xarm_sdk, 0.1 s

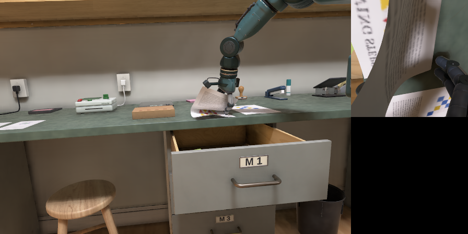R 564 287 206, 27 5 -96, 95 17 28, 48, tips 0 -19 122, 10 43 123, -10 43 123. Camera -228 532 336, 98 -8 -18, -9 -99 -5
arm.set_servo_cartesian([564.0, 286.9, 205.8, 163.8, 0.1, 100.0])
arm.set_gripper_position(383)
arm.move_thumb(0.0, -19.0, 122.4)
arm.move_index(9.7, 43.2, 122.9)
arm.move_middle(-9.7, 43.0, 123.0)

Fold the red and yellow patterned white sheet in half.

arm.set_servo_cartesian([565.0, 287.8, 204.3, 168.7, -0.2, 99.9])
arm.set_gripper_position(385)
arm.move_index(9.7, 44.0, 123.0)
arm.move_middle(-9.7, 43.1, 123.0)
